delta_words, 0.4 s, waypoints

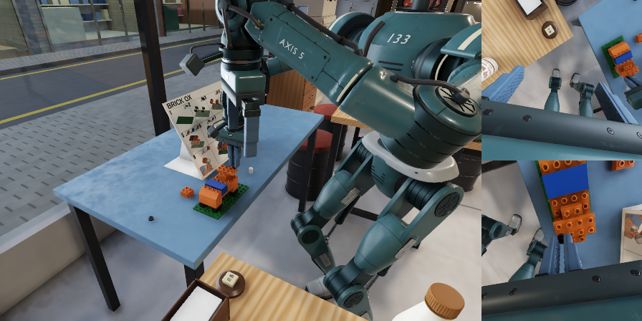R -18 451 764, 0 100 0, -86 0 51, 8. L 1 216 466, 0 100 0, -26 0 97, 110. Base. Camera 575, 0 50 86, 100 0 0

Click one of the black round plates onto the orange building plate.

R right 1 down 4 away 1 close 8 L away 1 B500500500
